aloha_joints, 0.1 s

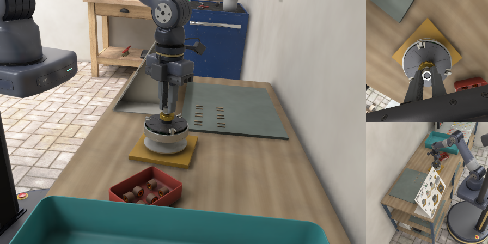R joints 10 51 75 0 53 -78, 571 -90 125, 0 0 -100, 93 -38 0, 16. Torso joints 587. Base. Camera 796 -797 445, -22 87 -44, 96 28 7
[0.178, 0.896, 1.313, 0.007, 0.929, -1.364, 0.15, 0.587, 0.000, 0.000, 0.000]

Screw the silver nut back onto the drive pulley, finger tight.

[0.179, 0.894, 1.318, 0.004, 0.925, -0.856, 0.00, 0.587, 0.000, 0.000, 0.000]
